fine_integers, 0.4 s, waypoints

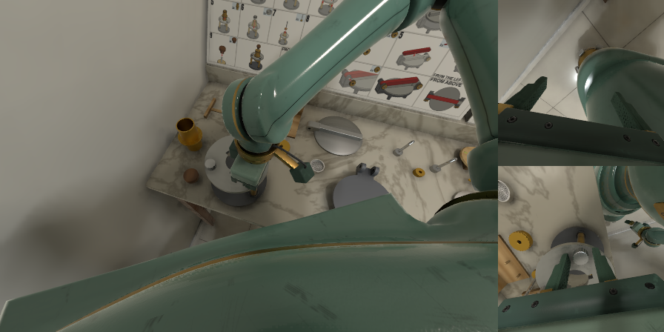R 283 -70 964, 1 0 -100, -78 62 -1, 38. L 118 235 468, 0 0 -100, 0 -100 0, 110. Base. Head -15 64. Camera 127 -16 1351, 42 -11 -90, -26 -97 0
28323,-6988,96440,-13579,28193,-39,3806,11847,23472,46819,31415,9,-24,11000,0,0,0,-2607,11157

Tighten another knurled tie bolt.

28350,-7085,96412,-13622,28165,-31,3306,11923,23424,46823,31415,6,-22,11000,21,-5,3,-2607,11142
